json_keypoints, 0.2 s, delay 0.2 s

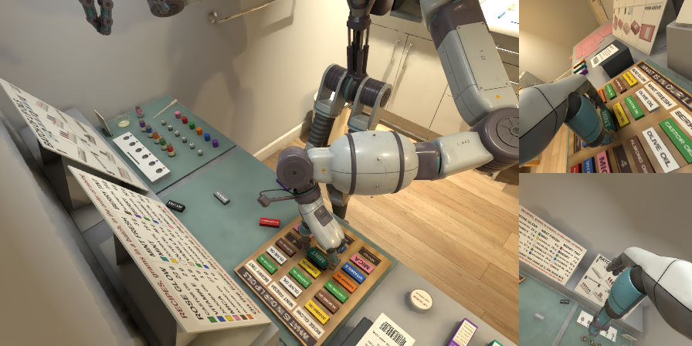R 696 -121 547, 0 0 -100, 100 0 0, 119, tips 21 -13 152, 30 130 154, 6 130 155. L 625 370 53, 0 0 -100, -4 -100 0, 34, tips 22 -20 153, 22 -93 154, 9 -56 79. Camera 1001 578 782, -47 -52 -71, -71 70 -4
{"right": {"points": [696.4, -120.9, 666.8, 626.8, -120.8, 546.9, 765.8, -120.9, 546.7], "thumb": [21.3, -13.5, 151.9], "index": [30.0, 129.6, 153.6], "middle": [5.7, 130.3, 154.5]}, "left": {"points": [625.0, 369.8, 173.3, 624.3, 342.9, 53.3, 626.4, 396.8, 53.3], "thumb": [21.6, -20.4, 153.0], "index": [21.5, -93.3, 154.4], "middle": [8.8, -56.2, 78.6]}}

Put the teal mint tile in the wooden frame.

{"right": {"points": [696.6, -121.1, 666.7, 627.0, -120.9, 546.8, 766.0, -121.0, 546.6]}, "left": {"points": [624.4, 370.4, 168.1, 623.9, 351.3, 48.1, 625.4, 389.6, 48.1], "thumb": [22.6, -34.9, 151.1], "index": [23.0, -79.4, 152.4], "middle": [8.8, -56.3, 78.7]}}
